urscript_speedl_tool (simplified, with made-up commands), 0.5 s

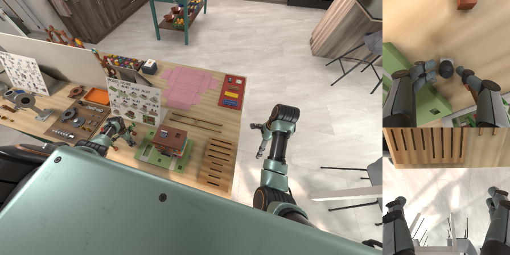R 347 645 298, 0 100 0, 26 0 97, 126, tips 0 -86 139, 12 84 140, -12 85 140. L -422 873 405, 0 100 0, -60 0 80, 39, tips 0 28 145, 12 -28 146, -12 -28 146. Base. Camera 888, 0 86 51, 100 0 0

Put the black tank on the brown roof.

right: speedl(in_tool([0.000, 0.000, 0.000, 0.00, 0.00, 0.00]), a=5)
right: rq_move(0)
right: set_thumb([0.000, 0.000, 0.000])
right: set_index([0.000, 0.000, 0.000])
right: set_middle([0.000, 0.000, 0.000])
left: speedl(in_tool([0.000, -0.002, 0.002, 0.00, 0.00, 0.00]), a=5)
left: rq_move(186)
left: set_thumb([0.000, -0.019, 0.000])
left: set_index([0.000, 0.017, 0.001])
left: set_middle([0.000, 0.018, 0.000])
set_base([0.000, 0.000, 0.000])
